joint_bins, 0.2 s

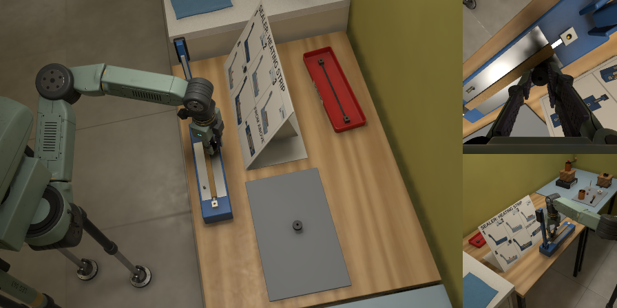R joints -106 112 91 107 69 83 -165, 525 368 88, 0 0 -100, 24 97 0, 24. Torso joints 615. Base. Camera 884 -335 1351, -20 46 -86, 97 21 -12

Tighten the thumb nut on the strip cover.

128 126 126 127 129 131 149 0 128 128 128 128
